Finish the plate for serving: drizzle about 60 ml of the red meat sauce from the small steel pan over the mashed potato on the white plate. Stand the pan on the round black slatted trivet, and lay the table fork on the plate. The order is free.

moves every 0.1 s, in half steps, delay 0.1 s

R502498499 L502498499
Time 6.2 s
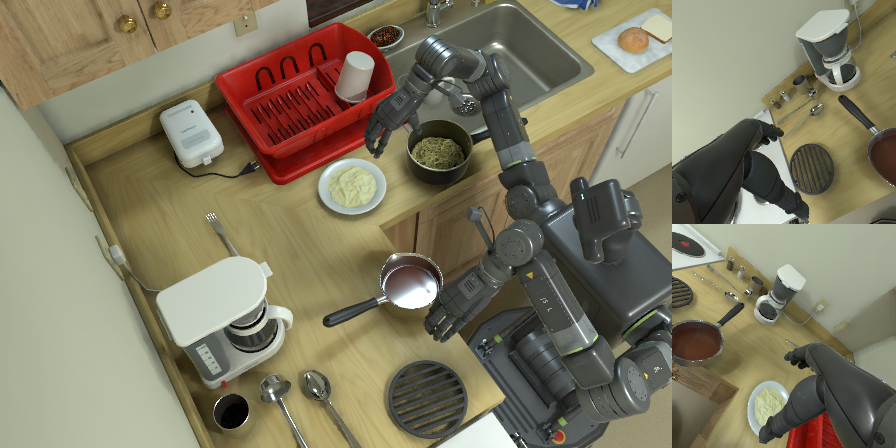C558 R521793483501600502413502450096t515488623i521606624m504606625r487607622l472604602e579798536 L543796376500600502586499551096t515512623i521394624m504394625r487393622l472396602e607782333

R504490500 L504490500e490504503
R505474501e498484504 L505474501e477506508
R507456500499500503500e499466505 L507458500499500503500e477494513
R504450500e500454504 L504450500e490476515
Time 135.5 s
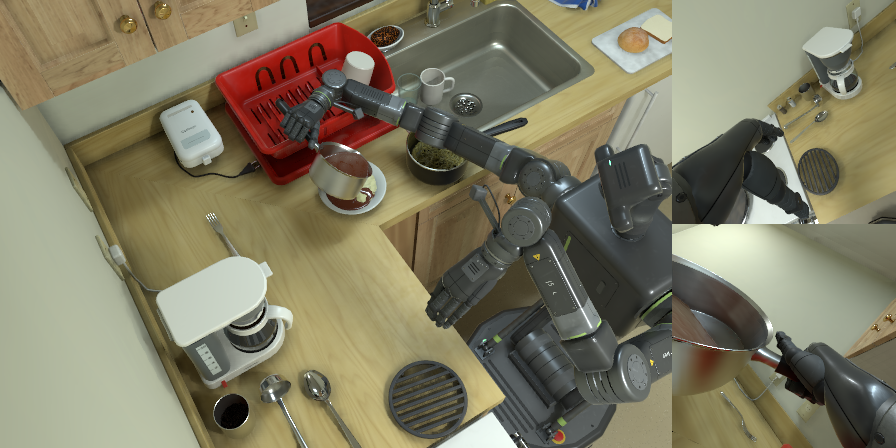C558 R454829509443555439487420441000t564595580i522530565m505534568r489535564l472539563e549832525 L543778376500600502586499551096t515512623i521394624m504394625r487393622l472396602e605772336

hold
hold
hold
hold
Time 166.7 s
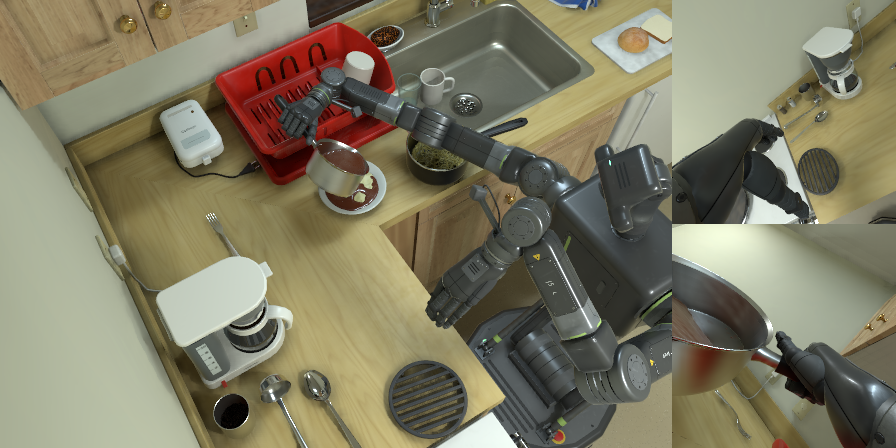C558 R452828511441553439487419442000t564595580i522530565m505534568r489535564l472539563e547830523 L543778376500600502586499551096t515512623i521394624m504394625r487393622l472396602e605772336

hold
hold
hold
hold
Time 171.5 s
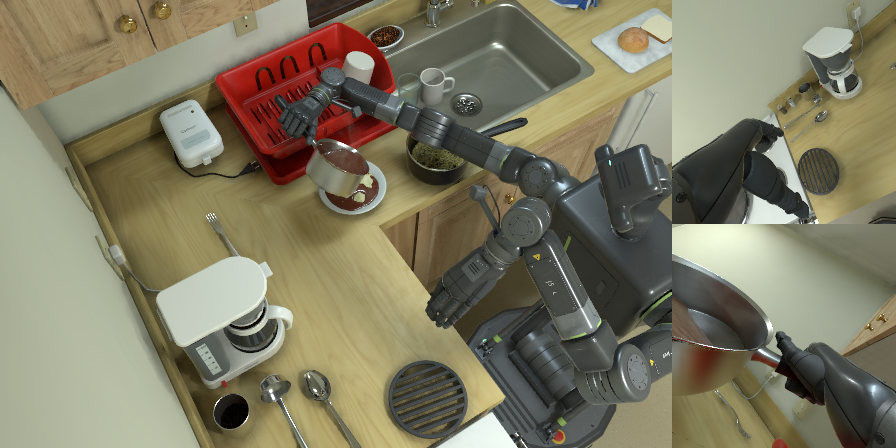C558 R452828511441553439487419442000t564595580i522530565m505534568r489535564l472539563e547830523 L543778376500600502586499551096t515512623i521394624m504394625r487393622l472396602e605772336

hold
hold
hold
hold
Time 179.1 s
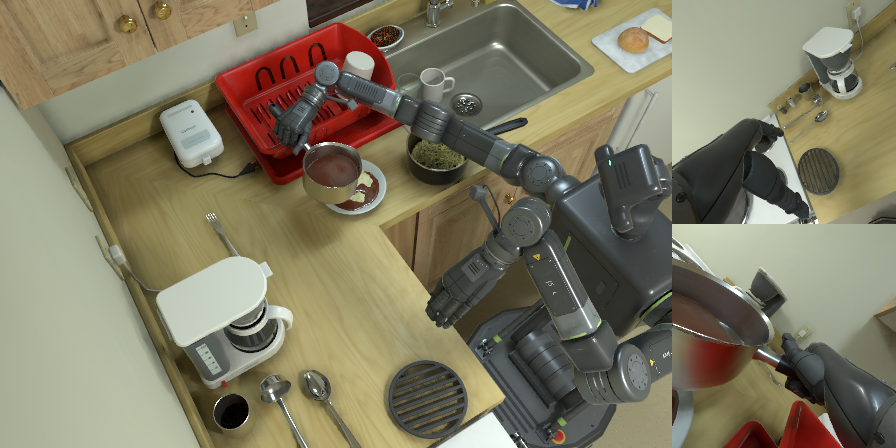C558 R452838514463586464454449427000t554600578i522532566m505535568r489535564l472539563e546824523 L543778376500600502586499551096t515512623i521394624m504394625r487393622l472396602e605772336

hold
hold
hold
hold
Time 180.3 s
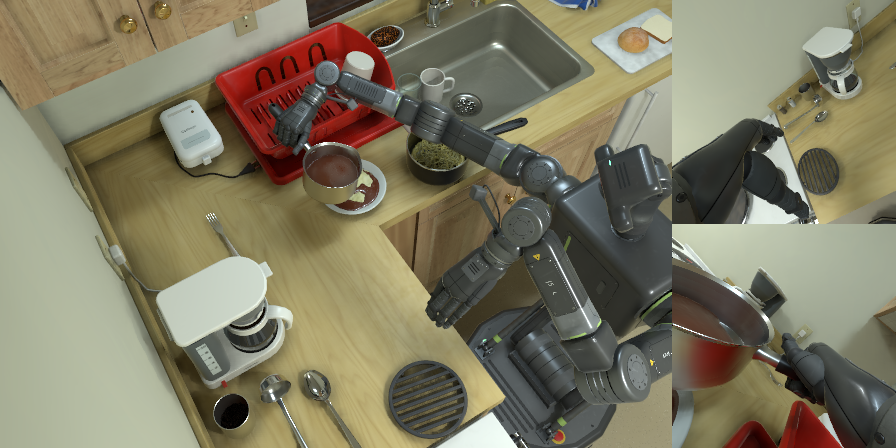C558 R452838514463586464454449427000t554600578i522532566m505535568r489535564l472539563e546824523 L543778376500600502586499551096t515512623i521394624m504394625r487393622l472396602e605772336

hold
hold
hold
hold
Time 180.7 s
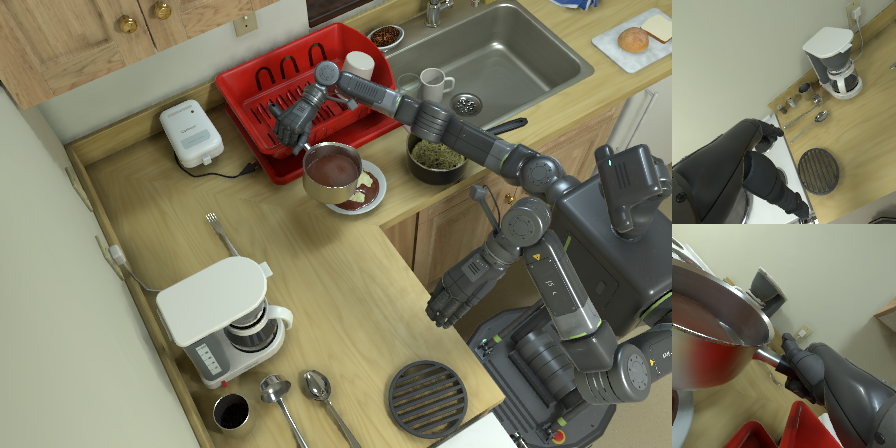C558 R452838514463586464454449427000t554600578i522532566m505535568r489535564l472539563e546824523 L543778376500600502586499551096t515512623i521394624m504394625r487393622l472396602e605772336

hold
hold
hold
hold
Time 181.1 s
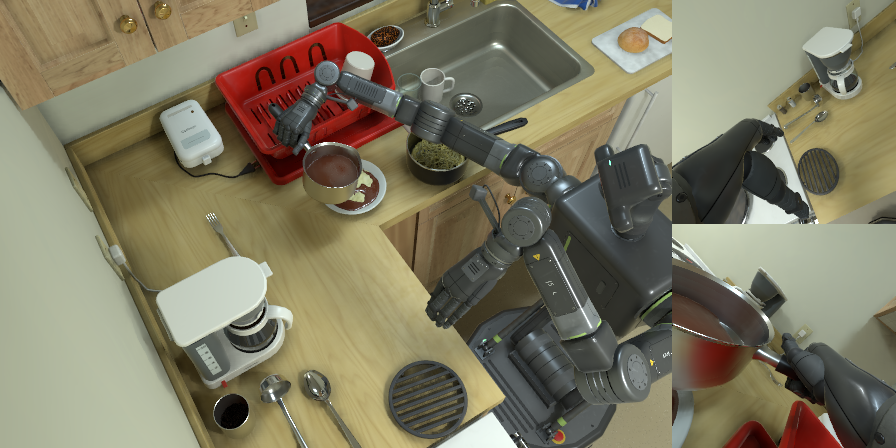C558 R452838514463586464454449427000t554600578i522532566m505535568r489535564l472539563e546824523 L543778376500600502586499551096t515512623i521394624m504394625r487393622l472396602e605772336

hold
hold
hold
hold
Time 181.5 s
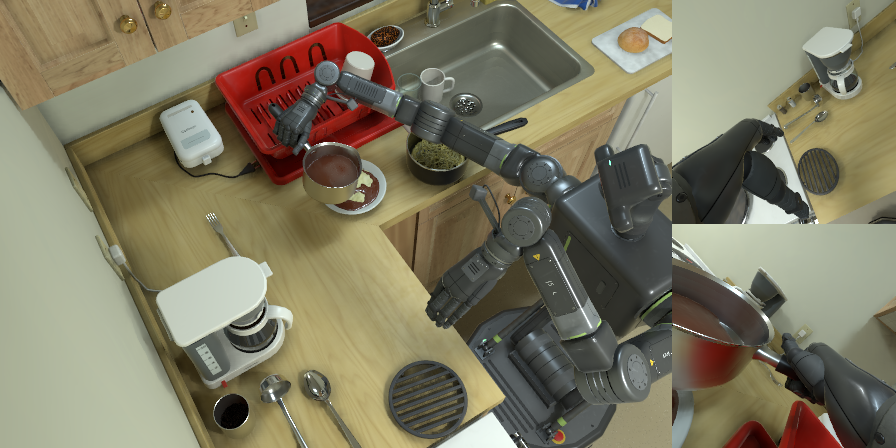C558 R452838514463586464454449427000t554600578i522532566m505535568r489535564l472539563e546824523 L543778376500600502586499551096t515512623i521394624m504394625r487393622l472396602e605772336

hold
hold
hold
hold
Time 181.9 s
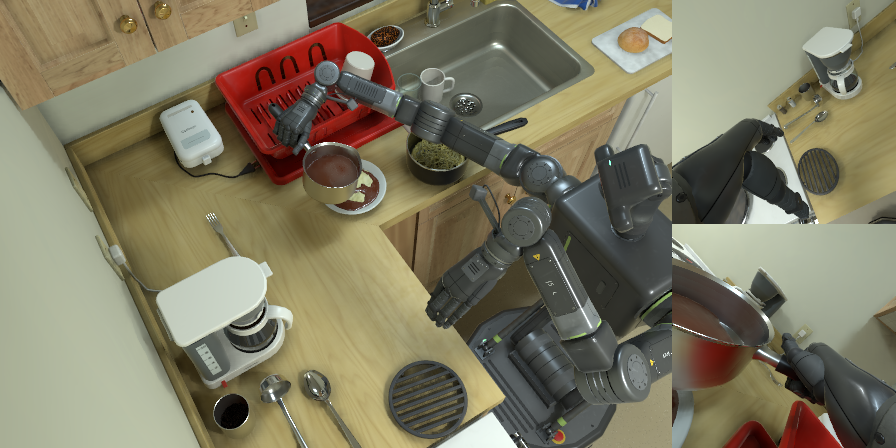C558 R452838514463586464454449427000t554600578i522532566m505535568r489535564l472539563e546824523 L543778376500600502586499551096t515512623i521394624m504394625r487393622l472396602e605772336

hold
hold
hold
hold
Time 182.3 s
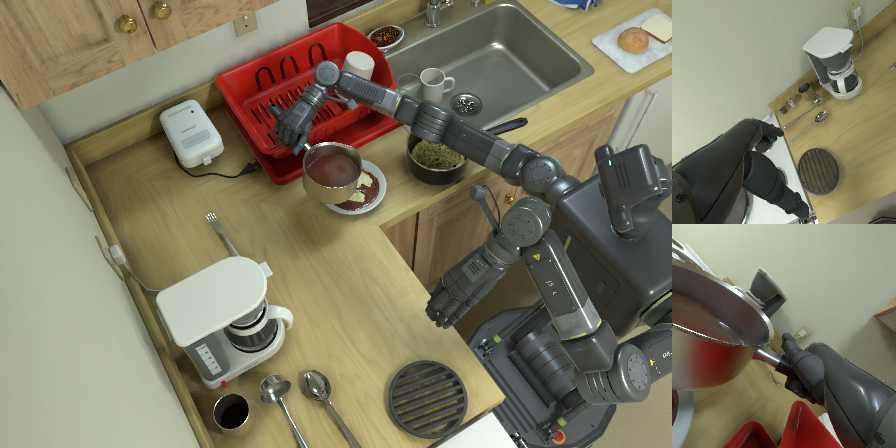C558 R452838514463586464454449427000t554600578i522532566m505535568r489535564l472539563e546824523 L543778376500600502586499551096t515512623i521394624m504394625r487393622l472396602e605772336

hold
hold
hold
hold
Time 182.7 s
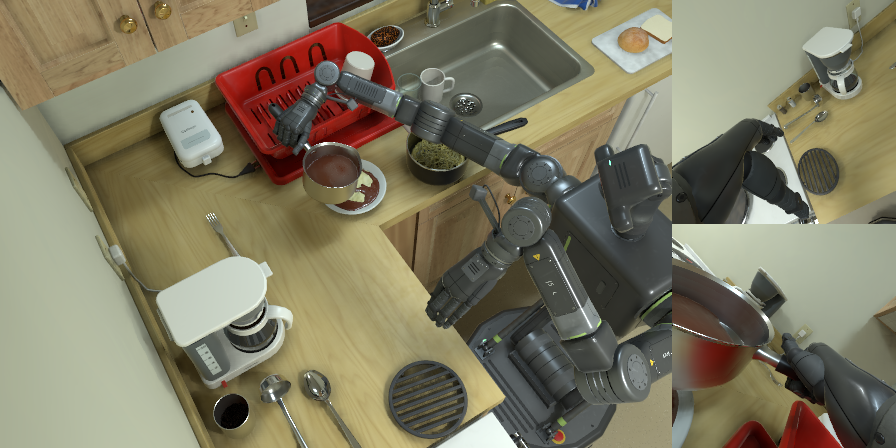C558 R452838514463586464454449427000t554600578i522532566m505535568r489535564l472539563e546824523 L543778376500600502586499551096t515512623i521394624m504394625r487393622l472396602e605772336

hold
hold
hold
hold
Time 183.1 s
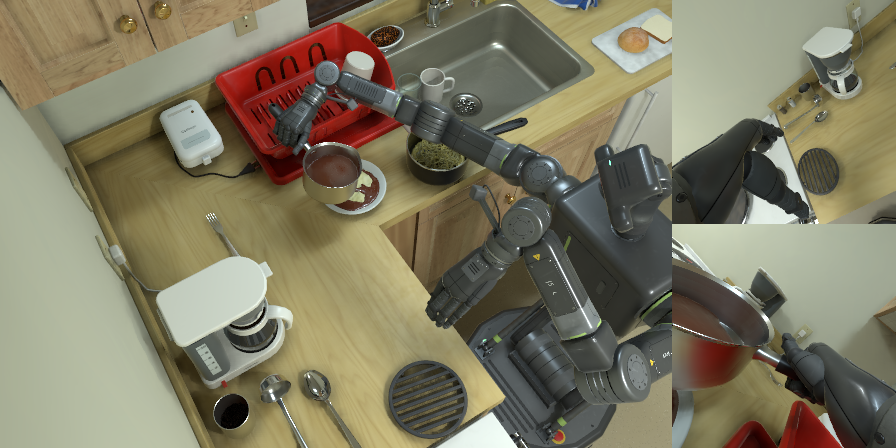C558 R452838514463586464454449427000t554600578i522532566m505535568r489535564l472539563e546824523 L543778376500600502586499551096t515512623i521394624m504394625r487393622l472396602e605772336

hold
hold
hold
hold
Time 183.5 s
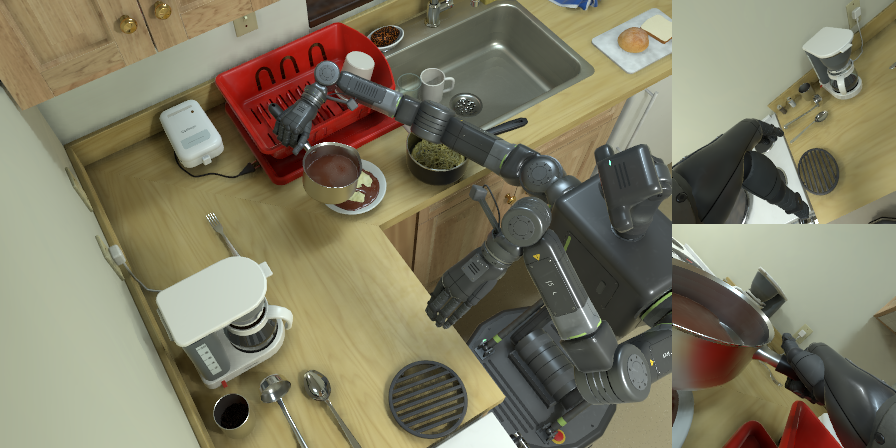C558 R452838514463586464454449427000t554600578i522532566m505535568r489535564l472539563e546824523 L543778376500600502586499551096t515512623i521394624m504394625r487393622l472396602e605772336

hold
hold
hold
hold
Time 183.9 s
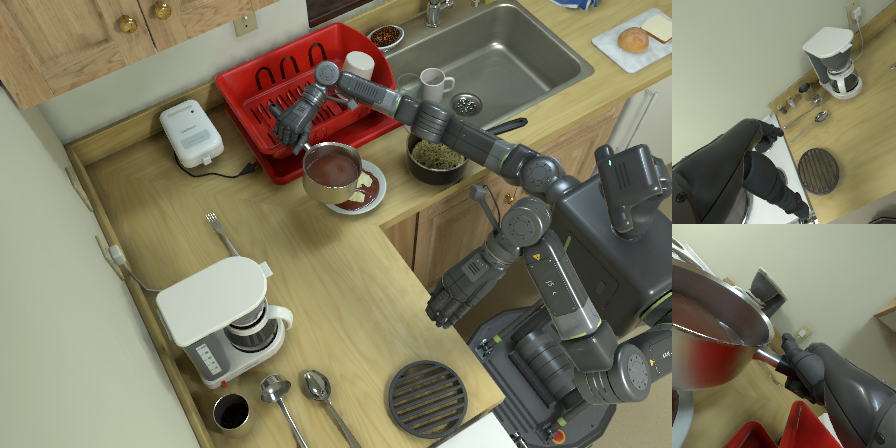C558 R452838514463586464454449427000t554600578i522532566m505535568r489535564l472539563e546824523 L543778376500600502586499551096t515512623i521394624m504394625r487393622l472396602e605772336

hold
hold
hold
hold
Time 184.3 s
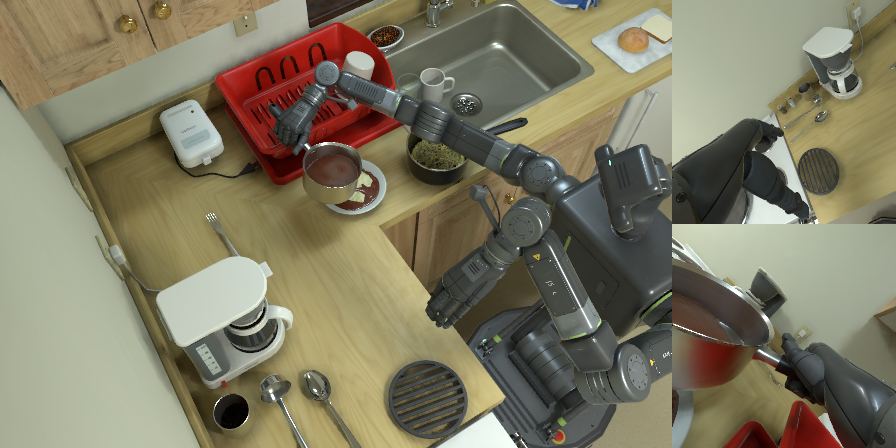C558 R452838514463586464454449427000t554600578i522532566m505535568r489535564l472539563e546824523 L543778376500600502586499551096t515512623i521394624m504394625r487393622l472396602e605772336

hold
hold
hold
hold
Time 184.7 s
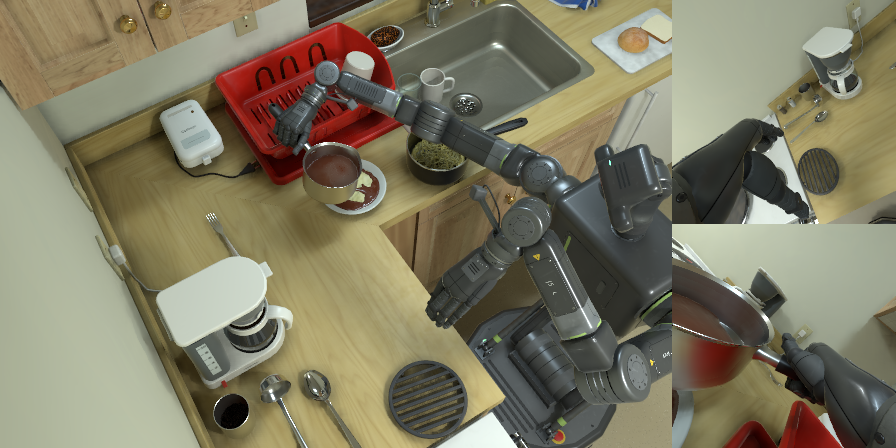C558 R452838514463586464454449427000t554600578i522532566m505535568r489535564l472539563e546824523 L543778376500600502586499551096t515512623i521394624m504394625r487393622l472396602e605772336

hold
hold
hold
hold
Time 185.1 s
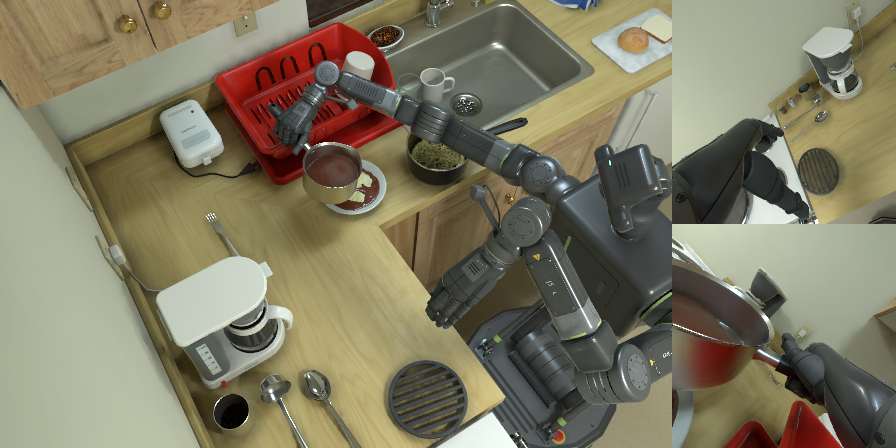C558 R452838514463586464454449427000t554600578i522532566m505535568r489535564l472539563e546824523 L543778376500600502586499551096t515512623i521394624m504394625r487393622l472396602e605772336

hold
hold
hold
hold
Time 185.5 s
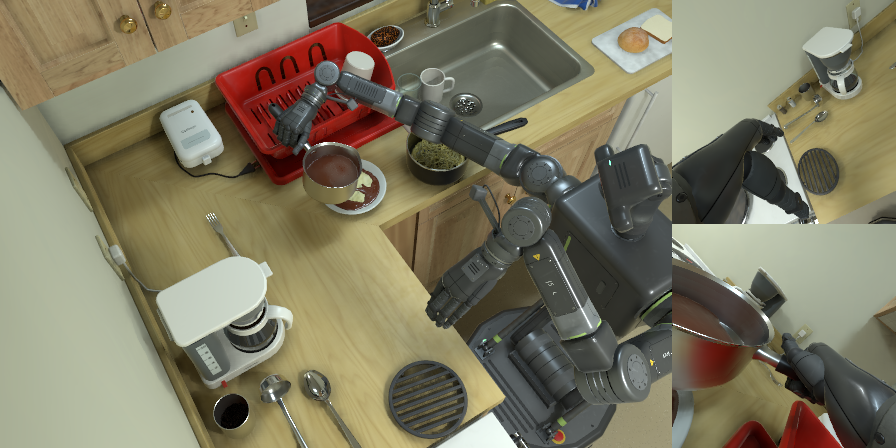C558 R452838514463586464454449427000t554600578i522532566m505535568r489535564l472539563e546824523 L543778376500600502586499551096t515512623i521394624m504394625r487393622l472396602e605772336

hold
hold
hold
hold
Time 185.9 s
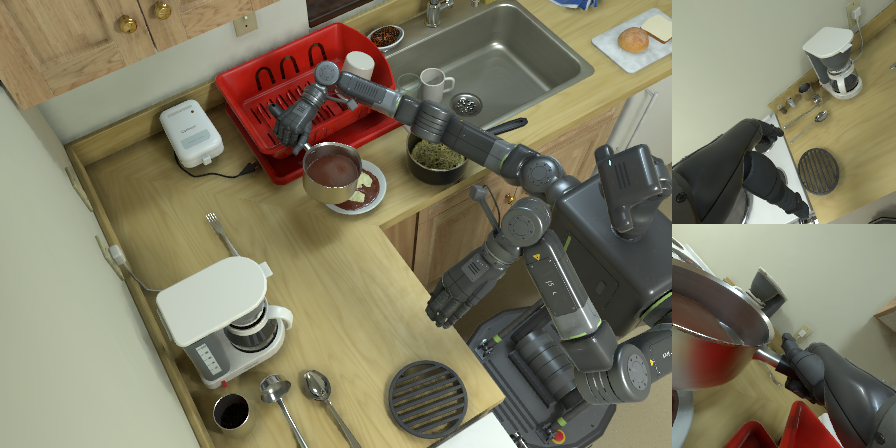C558 R452838514463586464454449427000t554600578i522532566m505535568r489535564l472539563e546824523 L543778376500600502586499551096t515512623i521394624m504394625r487393622l472396602e605772336

hold
hold
hold
hold
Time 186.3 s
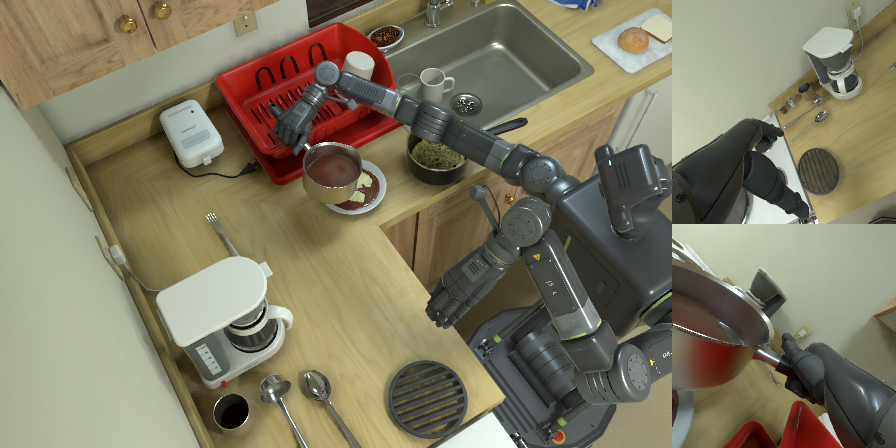C558 R452838514463586464454449427000t554600578i522532566m505535568r489535564l472539563e546824523 L543778376500600502586499551096t515512623i521394624m504394625r487393622l472396602e605772336

hold
hold
hold
hold
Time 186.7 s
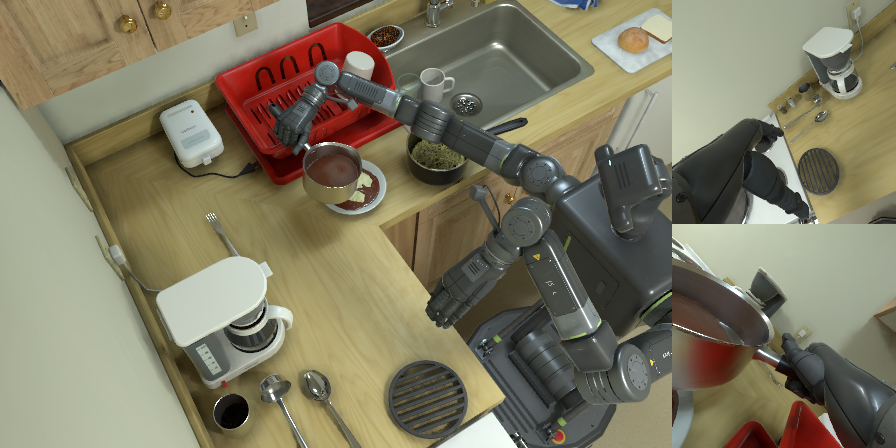C558 R452838514463586464454449427000t554600578i522532566m505535568r489535564l472539563e546824523 L543778376500600502586499551096t515512623i521394624m504394625r487393622l472396602e605772336

hold
hold
hold
hold
